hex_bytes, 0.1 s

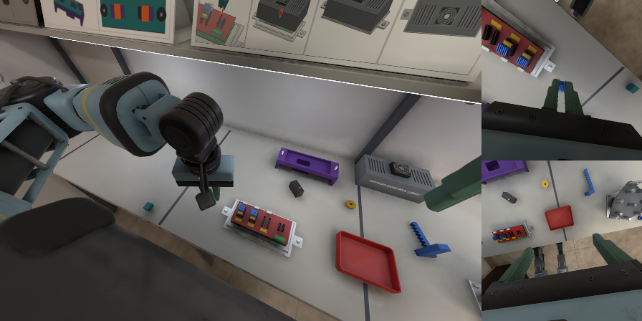R 277 162 63, 0 100 0, 92 0 -39, 110. L -70 350 196, 0 100 0, -100 0 1, 13. Base. Head 23 49. Camera 421, 0 75 66, 100 0 0

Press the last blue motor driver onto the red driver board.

8008008008008008000008287BE7B98047FE64EF03800800800800800
